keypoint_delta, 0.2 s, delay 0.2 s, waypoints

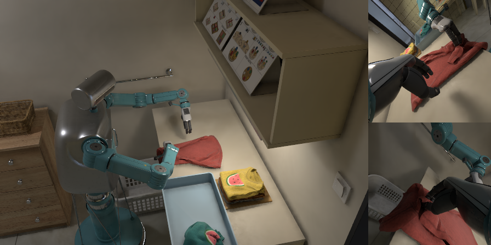R -141 1346 1495, -4 95 30, -12 -30 95, 0, tips 16 42 123, 22 57 125, 4 56 124. L -25 1291 1654, 2 99 -10, -26 10 96, 39, tips 15 -20 124, 21 -74 125, 4 -74 125. Base. Camera 1378, -2 60 80, 100 3 0

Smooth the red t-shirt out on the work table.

R501497503499500499499500499t499500499i499498498m500501499 L499500500500500504502499495t500500500i500500500m500501500 B500499500
